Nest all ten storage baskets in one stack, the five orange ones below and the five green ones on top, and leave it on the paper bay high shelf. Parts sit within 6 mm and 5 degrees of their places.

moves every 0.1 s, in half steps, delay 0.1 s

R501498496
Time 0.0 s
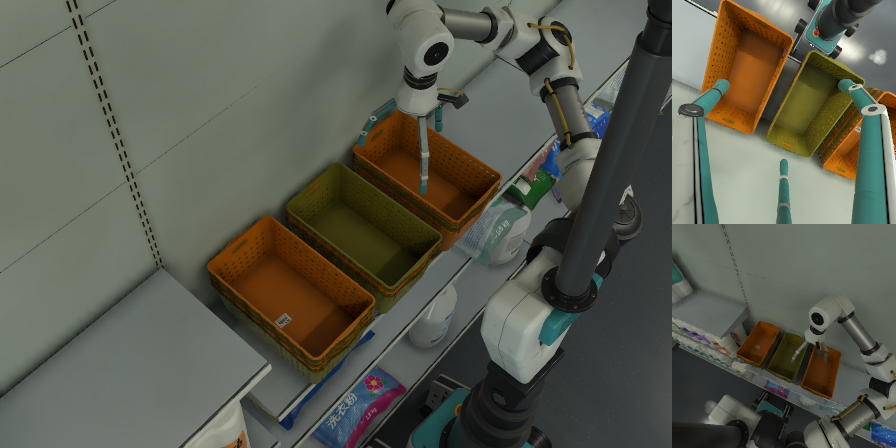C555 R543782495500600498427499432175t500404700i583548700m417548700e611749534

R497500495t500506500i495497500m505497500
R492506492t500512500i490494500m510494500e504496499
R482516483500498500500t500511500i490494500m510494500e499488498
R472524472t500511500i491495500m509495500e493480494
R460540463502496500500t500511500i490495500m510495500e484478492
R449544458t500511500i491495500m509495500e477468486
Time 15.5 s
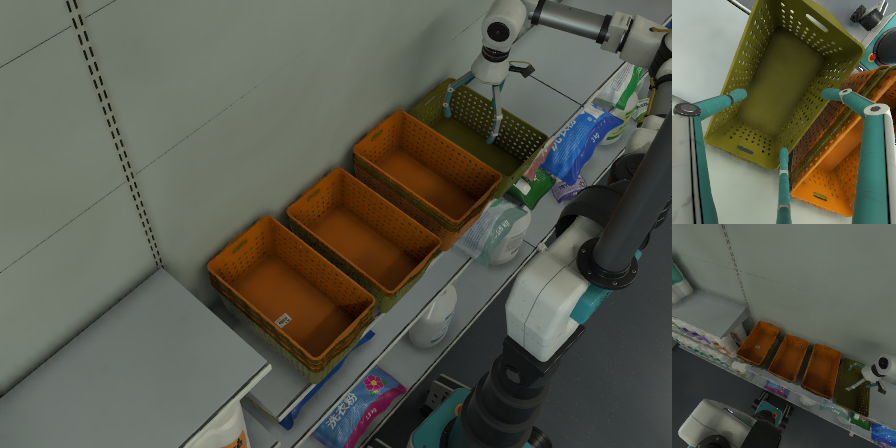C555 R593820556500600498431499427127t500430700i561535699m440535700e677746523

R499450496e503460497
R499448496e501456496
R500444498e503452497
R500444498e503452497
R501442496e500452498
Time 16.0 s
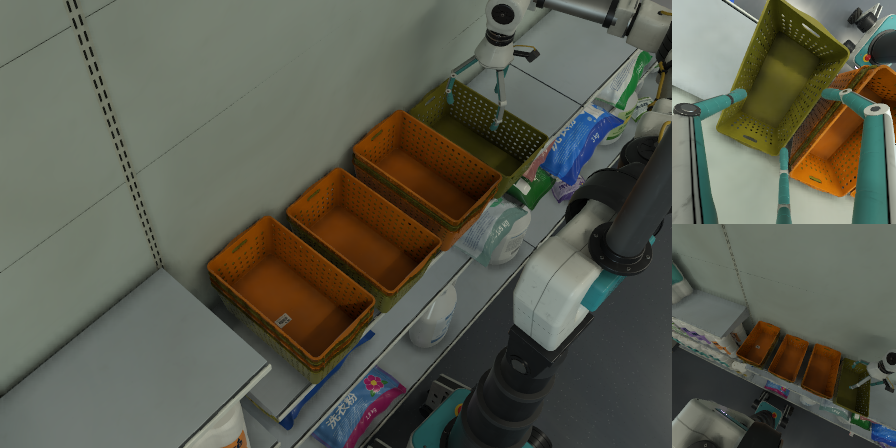C555 R593809556500600498431499427127t500430700i561535699m440535700e677736523

R499444496e501452496
R499440496e501450496
R499442498e501452496
R500440498e501452496
R501442496e500456498
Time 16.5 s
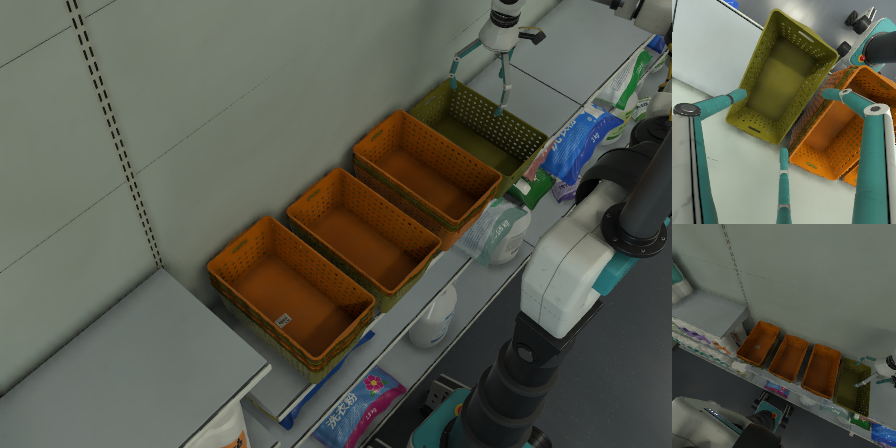C555 R593797556500600498431499427127t500430700i561535699m440535700e677725523

R499444496e501454496
R499450496e500458498
R499460496e500464498
R501470496
Re503492497
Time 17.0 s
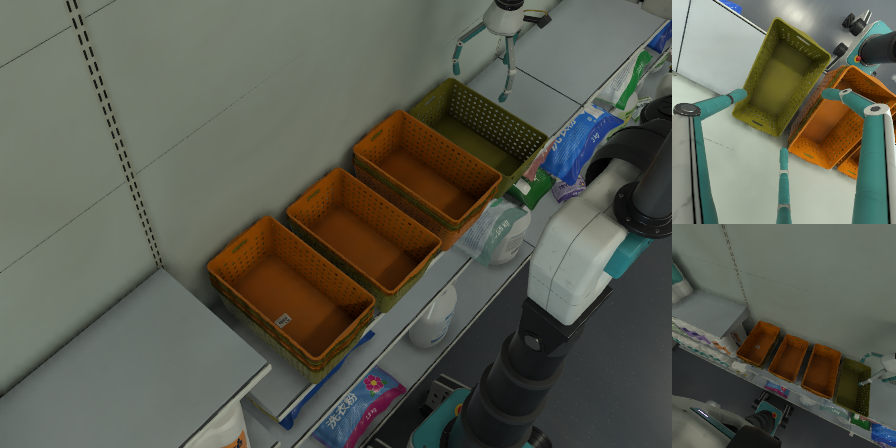C555 R593786556500600498431499427127t500430700i561535699m440535700e676716522

hold
R499494498
hold
hold
hold
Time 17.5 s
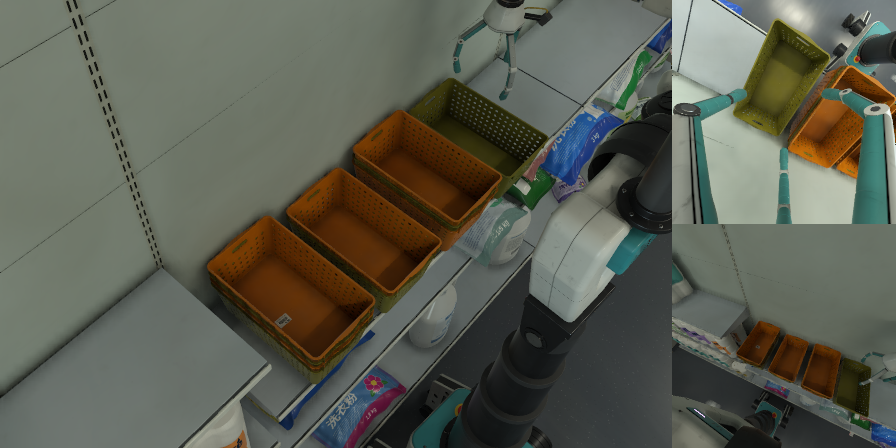C555 R593785556500600498431499427127t500430700i561535699m440535700e676715522

hold
B499504504
B496514514
B493528527
B489541539
B486551548
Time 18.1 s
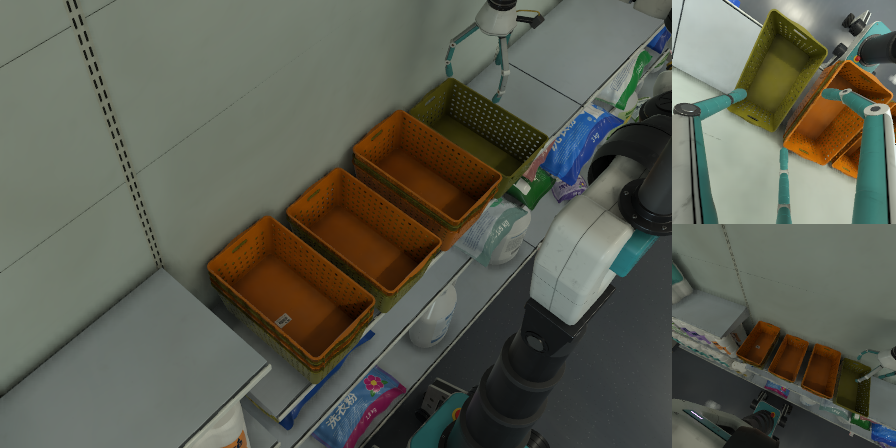C555 R586786552500600497434498425127t500430700i561535699m440535700e668715520

B483558555
R497494489 B482561560
B481562562
B482559560
B484554555
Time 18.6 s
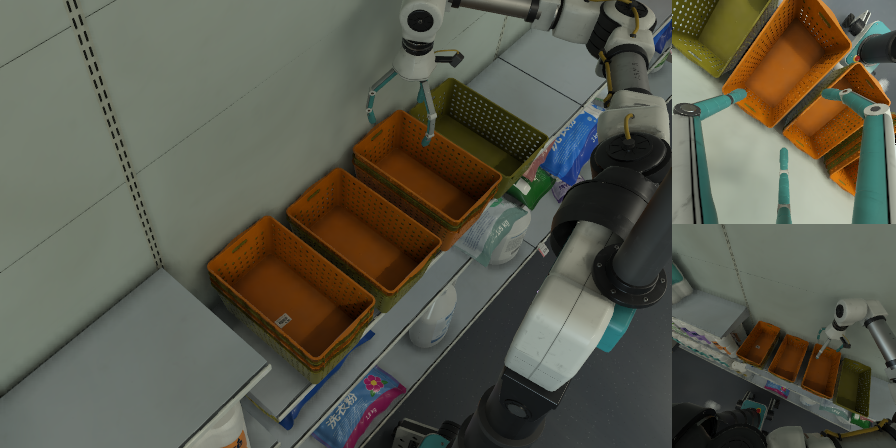C555 R539785516501600498451499413127t500430700i561535699m440535700e628715504

B486547548
B489537538
B493525525
B497512512
hold
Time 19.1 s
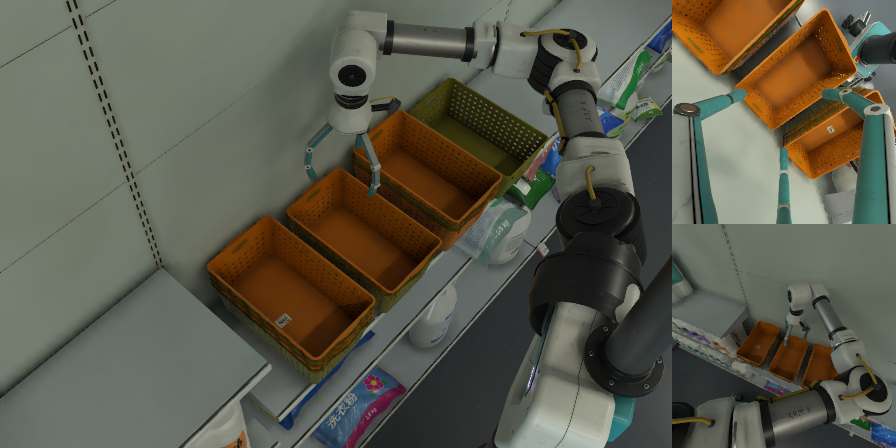C555 R511785484502600499465499406127t500430700i561535699m440535700e602715486

hold
hold
hold
hold
hold
